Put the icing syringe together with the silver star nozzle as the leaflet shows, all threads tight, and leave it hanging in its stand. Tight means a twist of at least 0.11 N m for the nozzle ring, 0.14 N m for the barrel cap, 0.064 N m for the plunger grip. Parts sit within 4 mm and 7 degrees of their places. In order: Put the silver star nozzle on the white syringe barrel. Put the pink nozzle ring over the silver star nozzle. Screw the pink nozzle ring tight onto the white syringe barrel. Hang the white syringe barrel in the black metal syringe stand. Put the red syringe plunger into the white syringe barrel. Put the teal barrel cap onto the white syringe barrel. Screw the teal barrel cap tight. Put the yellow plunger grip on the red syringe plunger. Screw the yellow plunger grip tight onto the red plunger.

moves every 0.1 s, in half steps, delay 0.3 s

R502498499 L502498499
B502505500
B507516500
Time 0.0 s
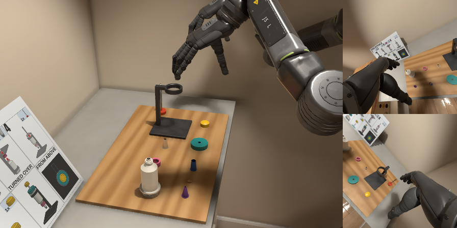C530 R532596554500600498400500497096t515488623i521606624m504606625r487607622l472604602e597611567 L520586463500600501600500504096t515512623i521394624m504394625r487393622l472396602e572576400

B511528500
R498494485 B513532500
L498500485 B510526500
B505513498
B505506489
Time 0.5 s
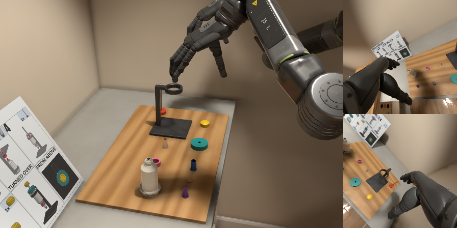C530 R529596544500600498400500497096t515488623i521606624m504606625r487607622l472604602e593611557 L516586453500600500600500504096t515512623i521394624m504394625r487393622l472396602e569577390

B510508475
B518515459
B524521446
B530527436
B532530431
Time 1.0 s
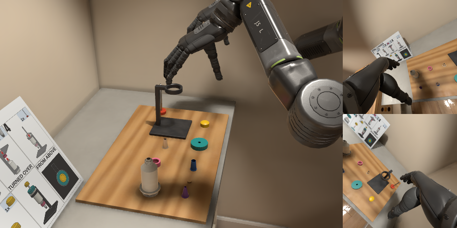C530 R532596547500600497400500504096t515488623i521606624m504606625r487607622l472604602e596611554 L513586458499600500600501497096t515512623i521394624m504394625r487393622l472396602e560576390

B533530428
B532528428
B529525435
B525522444
B520518456
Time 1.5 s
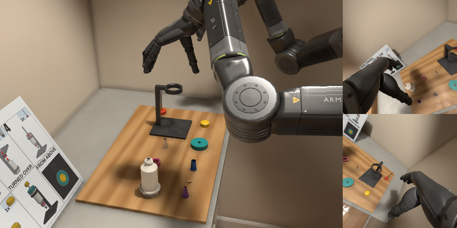C530 R541596557500600498404500528096t515488623i521606624m504606625r487607622l472604602e607611550 L500586474500600501596500472096t515512623i521394624m504394625r487393622l472396602e531576399

B513512471
B506505487
hold
hold
hold
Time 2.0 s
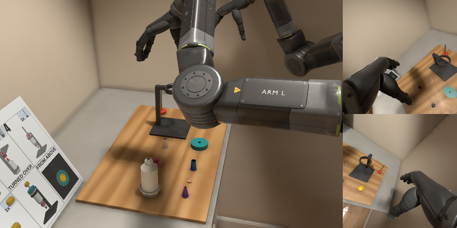C530 R548596563499600498409500542096t515488623i521606624m504606625r487607622l472604602e613611546 L496586487500600501591500459096t515512623i521394624m504394625r487393622l472396602e516576408

hold
hold
hold
hold
hold
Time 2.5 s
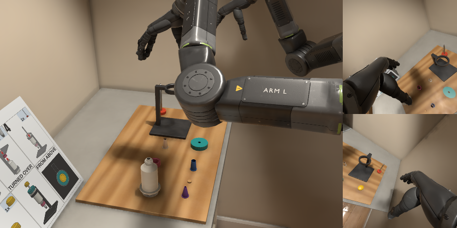C530 R548596563499600498409500541096t515488623i521606624m504606625r487607622l472604602e612611547 L497586487500600501591500459096t515512623i521394624m504394625r487393622l472396602e516576408

L503498497
R501506496e505506504 L501506496e502518507
R499520498e510518509 L499522498e506544514
R499538498e513532512 L499540498e506566521
R501550498e515542513 L501552498e504576520
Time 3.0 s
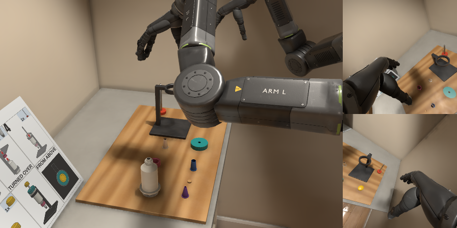C530 R548596563499600498409500541096t515488623i521606624m504606625r487607622l472604602e613611547 L497587487500600501591500459096t515512623i521394624m504394625r487393622l472396602e516578408

R501556498e515548511 L501556498500500500500e505580518
R501550498500500500500e512544510 L501552498e503572518
R501542496e507540511 L501542498e501562517
R501538496e507538512 L501540496e499558516
R501536496500500500500e504536514 L501538496e499558516
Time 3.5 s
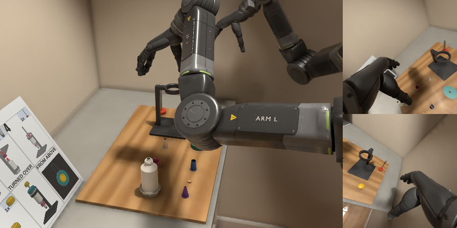C530 R548610563500600498409501541096t515488623i521606624m504606625r487607622l472604602e616622549 L496600487500600501591500459096t515512623i521394624m504394625r487393622l472396602e517597413

R501536498e506536514 L501538496e495554515
R502532499e507532517 L503532497e489540509
R503522497e507524519 L503520497e482524505
R503504497e508506515 L504504495e487506502
Re506498508
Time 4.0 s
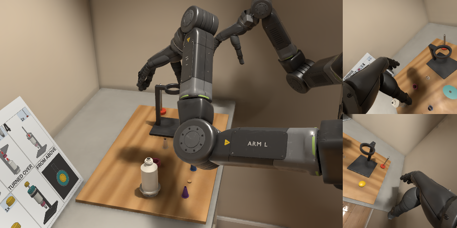C530 R548620563500600498409501541096t515488623i521606624m504606625r487607622l472604602e618631553 L496611487500600501591500459096t515512623i521394624m504394625r487393622l472396602e516611416

hold
hold
hold
hold
R501498496 Lr500503501
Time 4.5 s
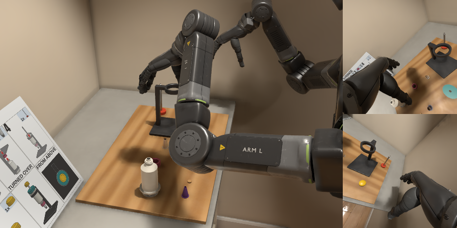C530 R548621563500600498409500541096t515488623i521606624m504606625r487607622l472604602e619632555 L497611487500600501591500459096t515512623i521394624m504394625r487393622l472396602e514612416

L501498498i501500500m501500500r500525500l501510505
Li502500500m502500500r501555484l504540505
Lr502559458l507562484
Li502500500r502539446l506552457
Lr502513462l503525456
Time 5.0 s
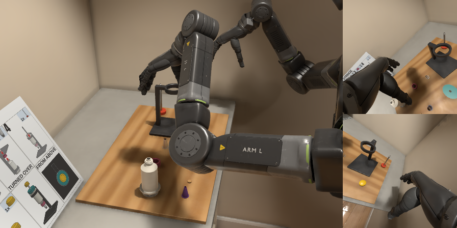C530 R548621563500600498409501541096t515488623i521606624m504606625r487607622l472604602e619632555 L497611487500600500591500459096t515512623i522395624m505394625r488421621l473410608e514612416

Ll500503472
Lr500500496l500500493
R499498498501500502500 Lt500497501i500506501m500503500r500500498l500499496
R495494494501498504500e508498502 L500504500500502500500t500491501i500512501m500509500e497498495
R493492489500494506500e509494505 L501510502t500489501i500514501m500512500e497498491
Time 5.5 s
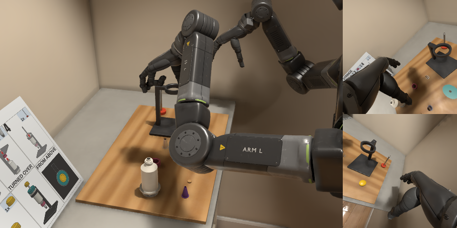C530 R548621563500600498409501541096t515488623i521606624m504606625r487607622l472604602e619632555 L496611487500600500591500459096t515512623i524395624m506394625r490460567l478461562e514612416

R488488484502490509500e511494505 L501518504500504500500t500488500i500512500m500512500e495500488
R485488481501488511500e511496503 L500522506500506500500t500489500i500511500m500512500e495502488
R481486480500486513500e513492504 L500526508502508501500t500488500i500511500m500512500e494500486
R478486477500486515500e515492505 L499526510502508501500t500486500i500511500m500512500e493496483
R480486477502486515500e508498502 L499528510500508500500t500488500i500512500m500512500e491492483
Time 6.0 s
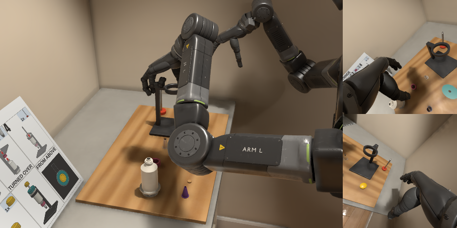C530 R545619561494600499407495536096t515488623i521606624m504606625r487607622l472604602e621631556 L496615489500600500590500456071t515497624i524413626m506409625r490460566l478461560e513612414

R482486478502486515500 L499528510500508500500t500489500i500505500m500512500e490490484
R480484477500484515500 L502530509500508500500t500492500i500505500m500505500e492490485
R477484478500484515500 L502528509502508501500t500498500m500505500e493490483
R479484479502484515500 L502528509502508501500t500497500e494490486
R479484479502486515500 L502528509501508498500i500503499r500500499e495490490
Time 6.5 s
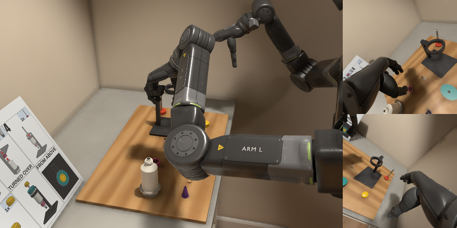C530 R539616555482598497404483523096t515488623i521606624m504606625r487607622l472604602e622631556 L496623492500600500586500450039t515480624i524426626m506427625r490460566l478461560e511610409

R479484479502486515500 L500528508500508500500t500492499i499505499m500504499r500500497l501500498e497498495
R477486478500486515500 L499526510502508501500t500499500i500501500m500501500r500499500l501500500
R477486478500484515500 L501528511502508501500i500498500m501499500r500500501
R479484479500484515500 L501528511500508500500
R481486480502486513500 L502530509500508500500
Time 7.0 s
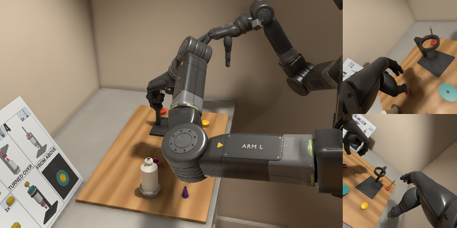C530 R533612550469595495405470510096t515488623i521606624m504606625r487607622l472604602e619634554 L496631495500600500583500444028t515474624i523432625m506431625r490460564l479461559e510609407

R481486480502486515500 L500528508500508500500
R479486479502486515500 L500528508502508501500
R479486479500486515500 L499528510502508501500
R477486478500484515500 L499528510500508500500
R479486479502484515500 L501526511500508500500
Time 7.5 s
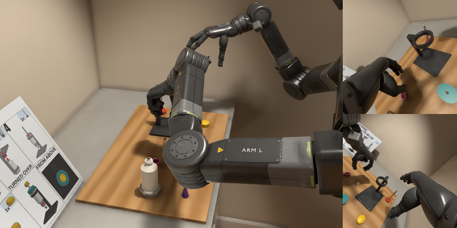C530 R526609545458590491409458497096t515488623i521606624m504606625r487607622l472604602e615637551 L496639498500600501578500438033t515477624i524429625m507429625r490460566l479461560e511613407

R480486477502486513500 L503528509500508500500
R480484477500486513500 L502528509502508501500
R481486480500486513500 L500524508502508501500
R482490484501488511500 L500518508
R487492488502492509500 L501512504500504500500
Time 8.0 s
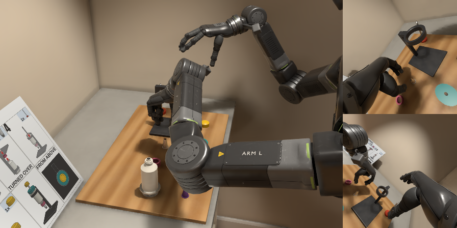C530 R520606540449585485416447485096t515488623i521606624m504606625r487607622l472604602e611639549 L496646501500600500573500432033t515477624i524429625m507429625r490460566l479461560e512617408

R493494489500496506500 L501508502
hold
hold
hold
hold
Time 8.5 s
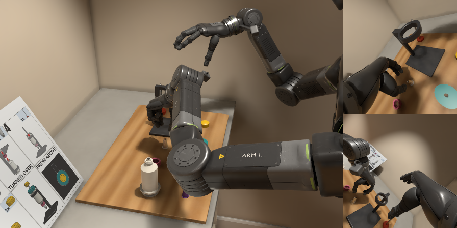C530 R517604537445581482421442480096t515488623i521606624m504606625r487607622l472604602e608640547 L495650503500600501571500430033t515477624i524429625m507429625r490460566l479461560e513619408

hold
R501496496 L501496496
R502494494 L502494494
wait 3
L501502498t500497500i500502500m500503500
L502506499t500496500i500504500m500504500
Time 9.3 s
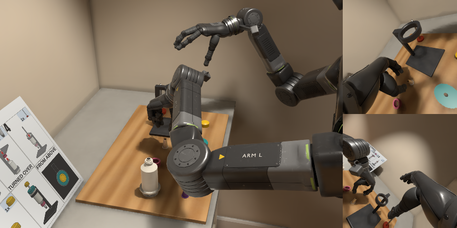C530 R517604537445581482421442480096t515488623i521606624m504606625r487607622l472604602e608640547 L496650502500600501571500430033t515477624i524429625m507429625r490460566l479461560e513619408

L502514499
L502518499i500500501m500501500
L501522498t500494499i500501500m499503499r500500498l500500498
L501524498t500499500i500499500m500501500r499500500l500501500
L501526496t500501500i500502500r500500501e501508496
L503526497r500500501l500500501
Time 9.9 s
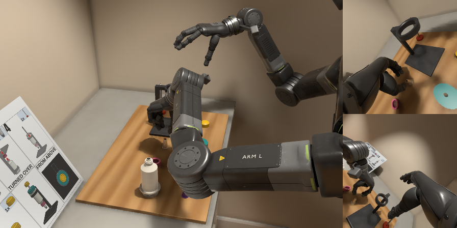C530 R517604537445581482421442480096t515488623i521606624m504606625r487607622l472604602e608640547 L496653503500600501571500430026t515473624i524431626m507433625r490460566l479461560e514621408

L503524497m500499500
L503524497
L501522496
L501518496
L501512496
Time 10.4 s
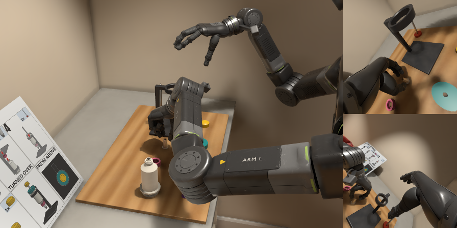C530 R517604537445581482421442480096t515488623i521606624m504606625r487607622l472604602e608640547 L496660503500600501571500430025t515473624i524433626m507433625r490460566l479461560e514624407

L501508496
L501504498
hold
hold
hold
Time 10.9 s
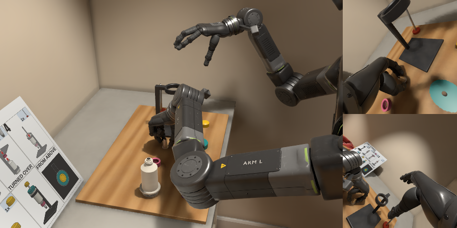C530 R517604537445581482421442480096t515488623i521606624m504606625r487607622l472604602e608640547 L496664502500600501571500430025t515473624i524433626m507433625r490460566l479461560e515625406

L501498496t500495500i500506500m500505500
L499500496
Li500506500m500505500
L499498498t500496500i500506500m500505500
Lt500496500i500506500m500505500
Lt500496500i500506500m500505500
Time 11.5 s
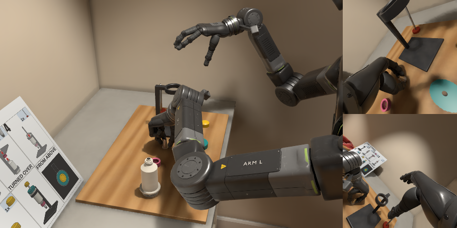C530 R517604537445581482421442480096t515488623i521606624m504606625r487607622l472604602e608640547 L496665502500600501571500430015t515469624i524439626m507438625r490460566l479461560e515626406

Lt500501500i500507500m500505500
Lt500497499i499502499m500501499
Lt501491497i499503498m499502498r500500497l500500497
Li499501498l501500497
Lt501492498i500503499m500502499r500500497
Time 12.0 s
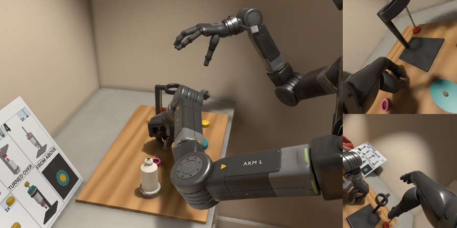C530 R517604537445581482421442480096t515488623i521606624m504606625r487607622l472604602e608640547 L496665502500600501571500430009t515468625i524446627m507443626r490460566l479461560e515626406

Lt500495499m500504499r500500497l501499498
Li499504499l500500498
Lr500499498l500499498
hold
L501490498
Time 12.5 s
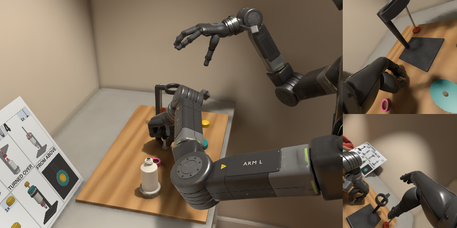C530 R517604537445581482421442480096t515488623i521606624m504606625r487607622l472604602e608640547 L496665502500600501571500430007t515465624i524446626m506442625r490460561l479460556e515626406

L501482498t500494498m500503499r500499499l500500499
L501470496
L500462494
L498456491
L498452491
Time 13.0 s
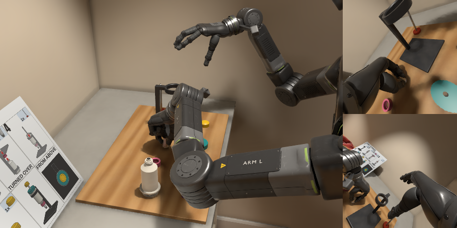C530 R517604537445581482421442480096t515488623i521606624m504606625r487607622l472604602e608640547 L496662502500600501571500430007t515466624i524446626m506442625r490459560l479460554e515624406

L501452490500502500500
L500452487e489472497
L498452485
L498456485
L498456480
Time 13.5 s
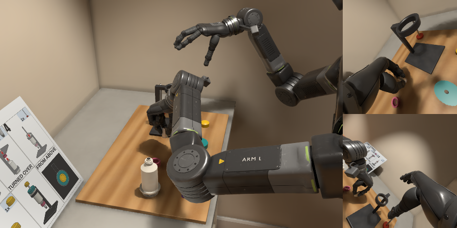C530 R517604537445581482421442480096t515488623i521606624m504606625r487607622l472604602e608640547 L495651500500600501571501429007t515466624i524446626m506442625r490459560l479460554e512619405

L499456477500502500500
L497460474
L497464474
L496466472500502500500
L497466468
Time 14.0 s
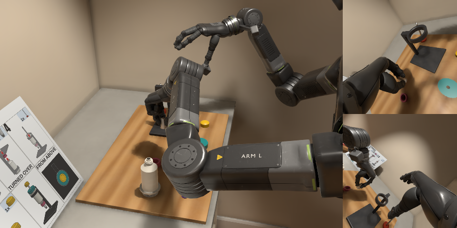C530 R517604537445581482421442480096t515488623i521606624m504606625r487607622l472604602e608640547 L495640496500600501570501429007t515466624i524446626m506442625r490459560l479460554e510614402

L495470463500502500500
L495474463
L493474460498504499500
L494476458
L494478456500502500500
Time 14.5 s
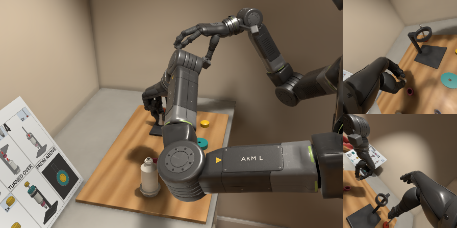C530 R517604537445581482421442480096t515488623i521606624m504606625r487607622l472604602e608640547 L493632488500600501569501428007t515466624i524446626m506442625r490459560l479460554e508612396

L495480455501502498500
L495484455501504498500e496492459
L495484455
L493484454500502500500
L494486456500502500500
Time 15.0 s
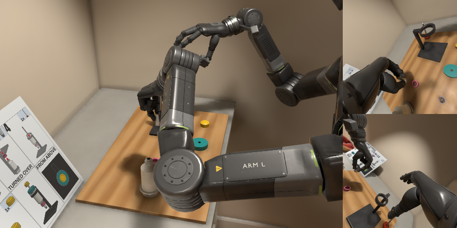C530 R517604537445581482421442480096t515488623i521606624m504606625r487607622l472604602e608640547 L492627477501600501567500426007t515466624i524446626m506442625r490459560l479460554e506610386

L492486456500502500500
L494486456t499494499
L494490456500502500500
L493494454
L493496454
